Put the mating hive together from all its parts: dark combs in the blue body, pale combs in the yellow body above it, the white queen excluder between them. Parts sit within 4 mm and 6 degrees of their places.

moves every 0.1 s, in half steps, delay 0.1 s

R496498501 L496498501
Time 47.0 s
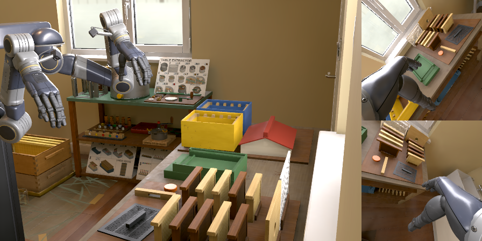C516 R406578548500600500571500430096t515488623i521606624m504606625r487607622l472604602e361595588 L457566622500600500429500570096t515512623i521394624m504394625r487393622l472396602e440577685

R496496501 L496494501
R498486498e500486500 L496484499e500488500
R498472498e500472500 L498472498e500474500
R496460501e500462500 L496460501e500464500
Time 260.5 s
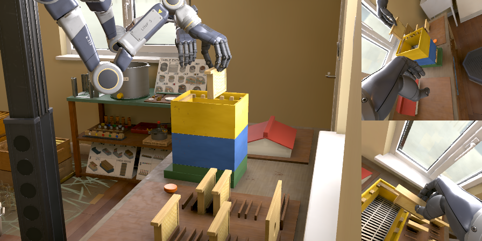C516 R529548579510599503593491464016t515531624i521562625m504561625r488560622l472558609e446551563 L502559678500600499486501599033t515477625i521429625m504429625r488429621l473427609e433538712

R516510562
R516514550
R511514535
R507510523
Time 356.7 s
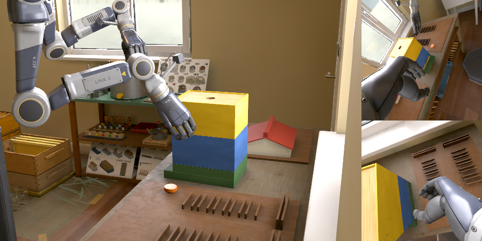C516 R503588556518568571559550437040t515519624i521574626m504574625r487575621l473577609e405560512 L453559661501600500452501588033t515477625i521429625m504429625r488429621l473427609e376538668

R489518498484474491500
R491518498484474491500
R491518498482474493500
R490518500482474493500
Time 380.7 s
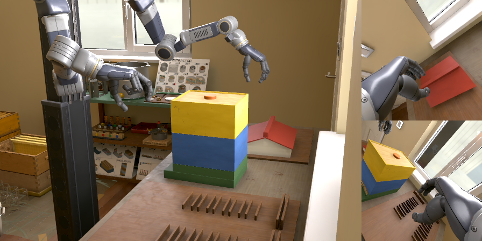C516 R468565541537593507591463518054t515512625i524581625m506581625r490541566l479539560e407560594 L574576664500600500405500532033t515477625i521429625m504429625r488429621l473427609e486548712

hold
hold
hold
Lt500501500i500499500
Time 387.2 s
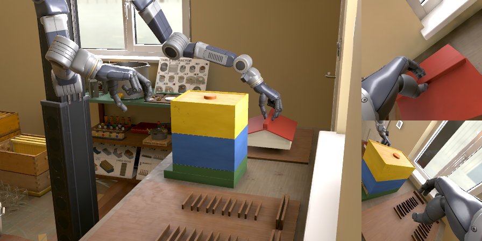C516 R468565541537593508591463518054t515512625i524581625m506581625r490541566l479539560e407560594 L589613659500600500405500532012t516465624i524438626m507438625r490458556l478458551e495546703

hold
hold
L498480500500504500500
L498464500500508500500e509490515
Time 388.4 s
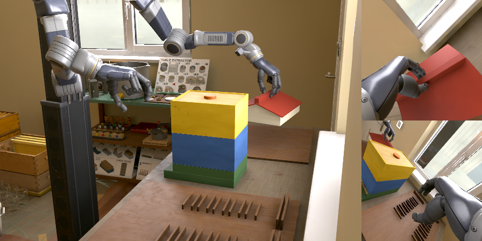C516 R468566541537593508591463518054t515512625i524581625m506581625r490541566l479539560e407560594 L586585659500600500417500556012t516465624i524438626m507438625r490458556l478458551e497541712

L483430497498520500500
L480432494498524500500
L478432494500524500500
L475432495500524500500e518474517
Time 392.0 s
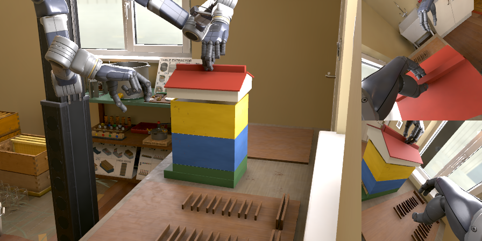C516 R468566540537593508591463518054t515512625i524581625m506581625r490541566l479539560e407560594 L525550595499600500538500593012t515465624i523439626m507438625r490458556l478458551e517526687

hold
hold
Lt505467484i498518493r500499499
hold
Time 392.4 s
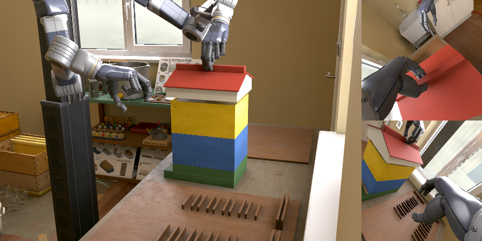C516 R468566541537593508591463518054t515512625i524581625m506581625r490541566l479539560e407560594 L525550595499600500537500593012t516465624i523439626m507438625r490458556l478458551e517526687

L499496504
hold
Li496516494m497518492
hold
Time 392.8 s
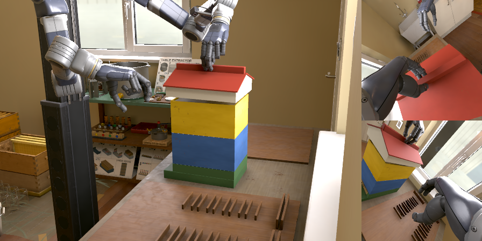C516 R468566540537593508591463518054t515512625i524581625m506581625r490541566l479539560e407560594 L525550595499600500537500593012t516465624i526439626m508438625r490457556l478458551e517526687

hold
L496500503500498498500i496517493m501516492
L498506502500494498500m502514493
L498508502
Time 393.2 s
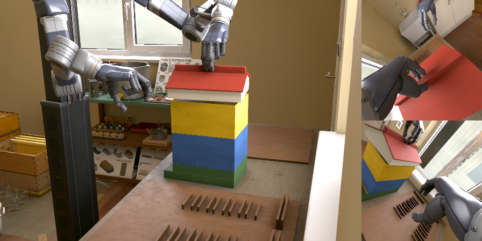C516 R468566540537593508591463518054t515512625i524581625m506581625r490541566l479539560e407560594 L525551595499600500536500593012t518465624i523438626m506440625r490457556l478458551e516527688

L498506502
L498504502i498518493m499515493
L498504500
L498504500
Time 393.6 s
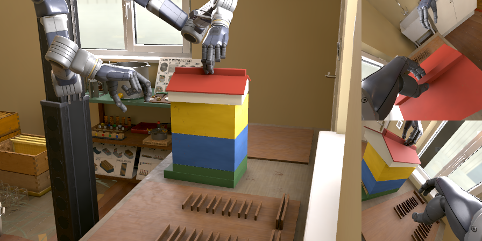C516 R468566541537593508591463518054t515512625i524581625m506581625r490541566l479539560e407560594 L525553595499600500535500594012t518466624i524438626m507440625r490457556l478458551e516527688

L496504501t501467483
L496506503
L496508503
hold
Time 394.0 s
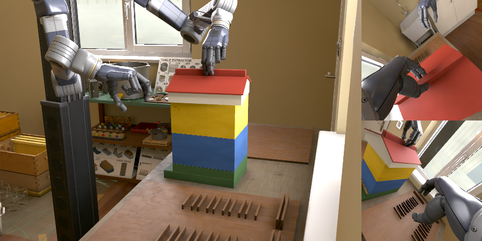C516 R468565541537593508591463518054t515512625i524581625m506581625r490541566l479539560e407560594 L525554595500600499535501594012t518466624i525439626m507440625r490457556l478458551e515528688

hold
L498502502
L498494502
L496490503500502500500t500467484i496517493
L496488501
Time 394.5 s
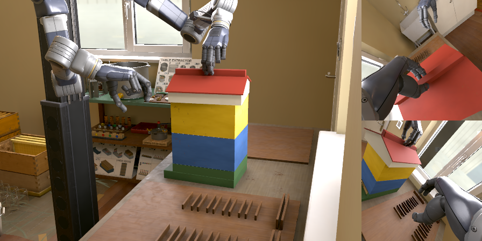C516 R468566540537593508591463518054t515512625i524581625m506581625r490541566l479539560e407560594 L525554595500600500535501594012t518466624i525439626m507440625r490457556l478458551e515528688

L496488503500504500500
L496490503500506500500
L498494502500506500500
L498496500500506500500
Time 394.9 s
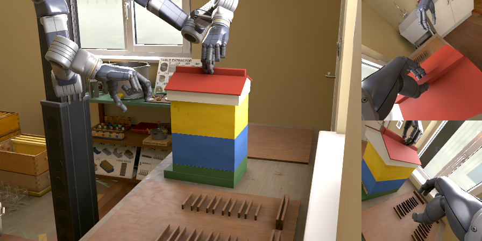C516 R468565541537593508591463518054t515512625i524581625m506581625r490541566l479539560e407560594 L525553595499600499538501592012t517466624i524439625m507439625r490457556l478458551e516527687

L498496500500506500500
L498496500500506500500
L498494502500506500500
L498494502500506500500
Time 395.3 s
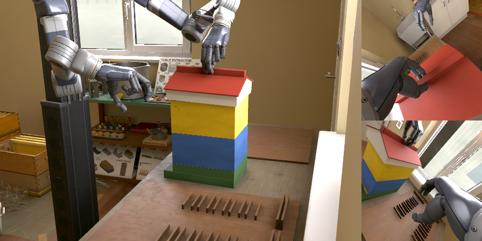C516 R468566540537593508591463518054t515512625i524581625m506581625r490541566l479539560e407560594 L525553595499600500543501590012t517466624i524439625m507439626r490457556l478458551e516527686

L496496503
hold
hold
hold
hold
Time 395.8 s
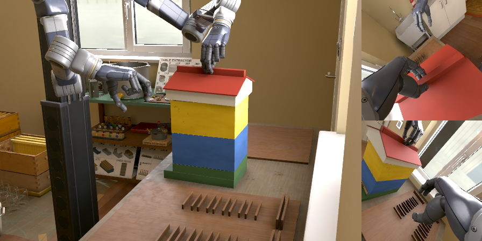C516 R468566540537593508591463518054t515512625i524581625m506581625r490541566l479539560e407560594 L525553595499600500544501590012t517466624i524439625m507439626r490457556l478458551e516526686

Lt500467484
hold
hold
hold
hold
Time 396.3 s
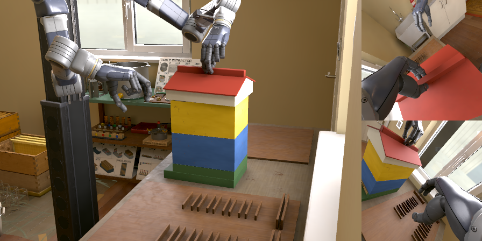C516 R468566540537593508591463518054t515512625i524581625m506581625r490541566l479539560e407560594 L525553595499600500544501590012t516466624i524439625m507439626r490457556l478458551e516526686

hold
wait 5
Lm498517492
hold
hold
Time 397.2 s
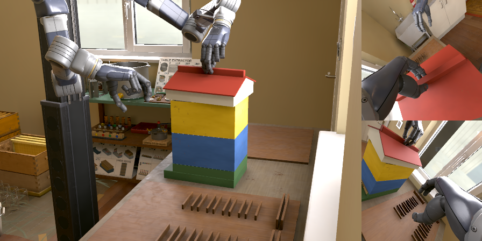C516 R468566540537593508591463518054t515512625i524581625m506581625r490541566l479539560e407560594 L525553595499600500544501590012t515466624i524439625m506439626r490457556l478458551e516526686

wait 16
L498496502
hold
hold
L496496503500498498500
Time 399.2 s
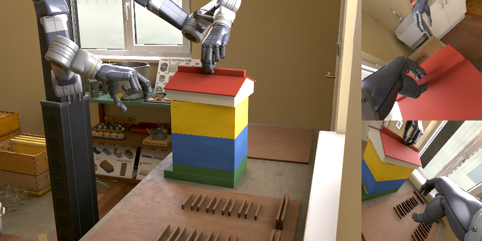C516 R468566540537593508591463518054t515512625i524581625m506581625r490541566l479539560e407560594 L525553595499600500544501590012t515466624i524439625m505439626r490457556l478458551e516526686

hold
L496496503498498500500
L496496503498496500500e501496504
hold
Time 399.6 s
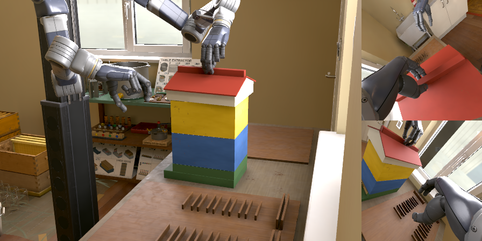C516 R468566540537593508591463518054t515512625i524581625m506581625r490541566l479539560e407560594 L525553595500600499543501590012t515465624i524439625m505439626r490457556l478458551e516527687

L498494502498496500500
hold
L496496503498496498500
hold
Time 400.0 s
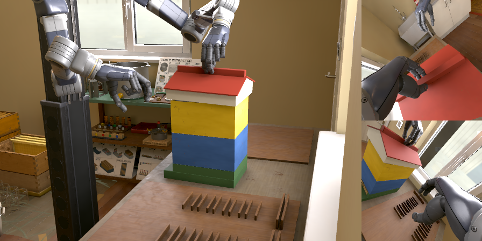C516 R468566541537593508591463518054t515512625i524581625m506581625r490541566l479539560e406560594 L525553595500600498541502591012t515465624i524439625m505439626r490457556l478458551e516527688

L496496501500498500500
L496494501498498500500
L496494501498498500500
hold
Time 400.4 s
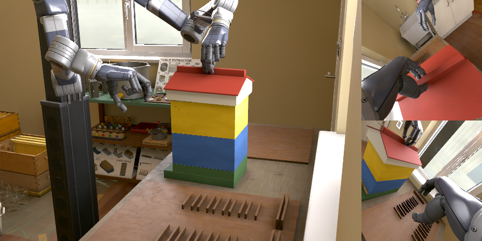C516 R468566540537593508591463518054t515512625i524581625m506581625r490541566l479539560e407560594 L525553595500600497539503592012t514465624i524439625m505439626r490457556l478458551e515528689

L498496502500498500500
L496496503
L496496503
hold
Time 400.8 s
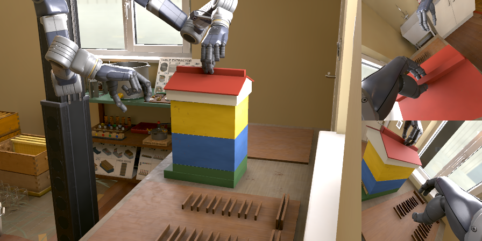C516 R468566540537593508591463518054t515512625i524581625m506581625r490541566l479539560e407560594 L525553595500600497538503593012t514465624i524439625m505439626r490457556l478458551e515528689

hold
hold
Lt503468485i497518493m501517491
hold
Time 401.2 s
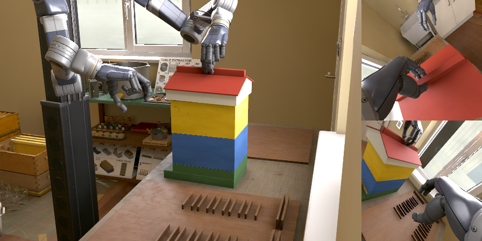C516 R468566540537593508591463518054t515512625i524581625m506581625r490541566l479539560e407560594 L525553595500600497538503593012t515465624i524439625m505439626r490457556l478458551e515528689

hold
hold
L498496500
L500498500500498498500
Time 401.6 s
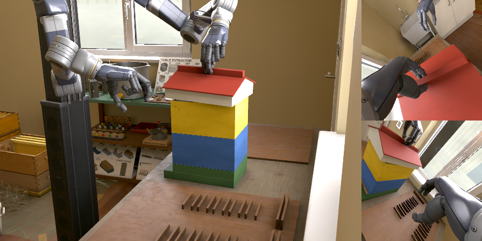C516 R468566540537593508591463518054t515512625i524581625m506581625r490541566l479539560e407560594 L525553595500600497538503593012t514466624i524440625m508438626r490457556l478458551e515528689

L500500500
hold
L496500501
L496502501
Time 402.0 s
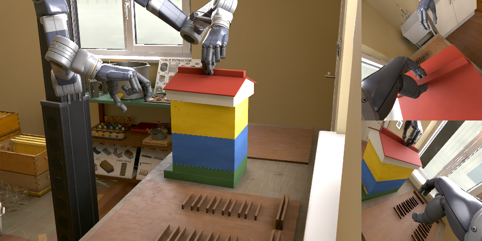C516 R468566540537593508591463518054t515512625i524581625m506581625r490541566l479539560e407560594 L525554595500600496537503593012t514466624i524440625m508438626r490457556l478458551e515528689

L498502502t505467485i497516494m497518491
L498502502
L498504500
hold
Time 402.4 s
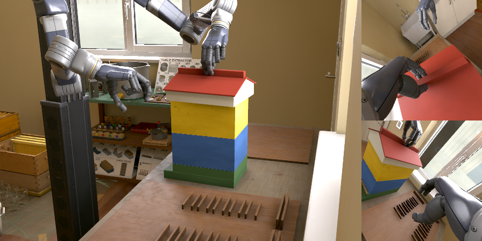C516 R468565541537593508591463518054t515512625i524581625m506581625r490541566l479539560e407560594 L525554595500600496537503593012t514466624i525440625m506438626r490457556l478458551e514529689

hold
L498504502500498500500
hold
L498502502500496500500
L498502502500494502500
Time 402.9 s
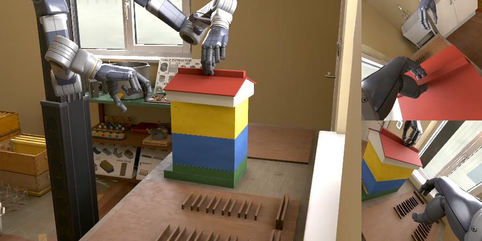C516 R468566541537593508591463518054t515512625i524581625m506581625r490541566l479539560e407560594 L525554595501600496536504593012t514466624i525440625m506438625r490457556l478458551e514529689

L499502504500494500500t507467484i496516493
L498502502502494500500
L498502502502494500500
L499500504500494500500
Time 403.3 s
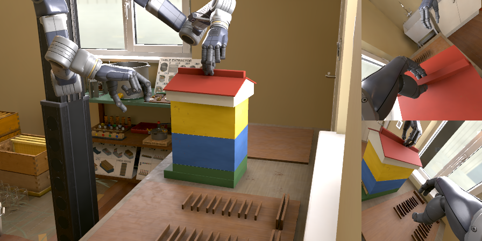C516 R468566540537593508591462518054t515512625i524581625m506581625r490541566l479539560e407560594 L525554595500600496532503595012t513466624i524441625m506438626r490457556l478458551e514529689

L499502504500494500500
L498502502500494500500
L498502502500494500500
L499502504t510467484m499519490
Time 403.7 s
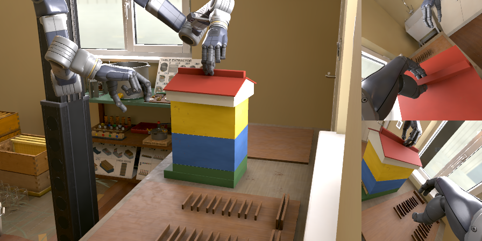C516 R468566540537593508591463518054t515512625i524581625m506581625r490541566l479539560e407560594 L525554595500600496529504596012t513466624i524441625m506438626r490457556l478458551e513530690

hold
hold
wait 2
L496500503500502500500
L496500503500506500500
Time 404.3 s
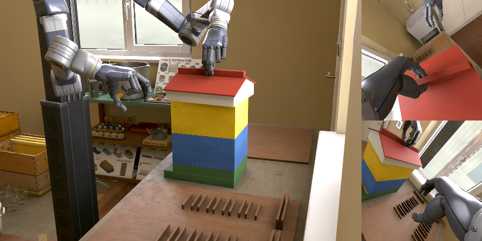C516 R468566540537593508591463518054t515512625i524581625m506581625r490541566l479539560e407560594 L525554595500600496528504596012t513466624i524441625m508437625r490457556l478458551e513530690

L496498503500510500500t511467484m497520490
L496496503502510500500
L496496503500508500500
L498494502500506500500
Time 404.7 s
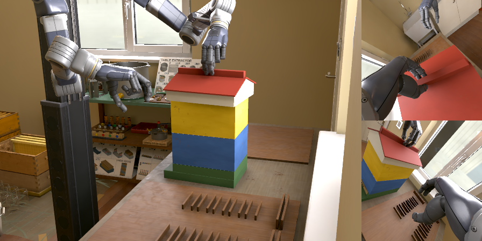C516 R468566540537593508591463518054t515512625i524581625m506581625r490541566l479539560e407560594 L525554595500600497535503594012t514466624i524440625m503438625r490457556l478458551e514529689

L498492502m503517491
L498490500
L498490500t504466484i496518493m502514493
L498488502
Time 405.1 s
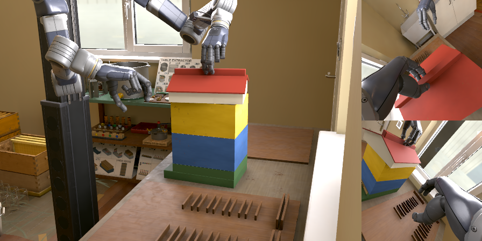C516 R468566541537593508591463518054t515512625i524581625m506581625r490541566l479539560e407560594 L525553595500600497537503593011t522466624i524438625m506443624r490457556l478458551e515529689

L496488503t498466485i497520492m500511495
L496490503
Lt496468484
L498492500
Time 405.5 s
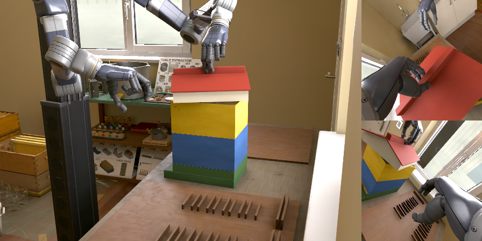C516 R468566541537593508591463518054t515512625i524581625m506581625r490541566l479539560e407560594 L525552595500600497536503593011t522466625i524438626m506442624r490457556l478458551e515528689

hold
hold
L496496503
Lt498467484m499514492
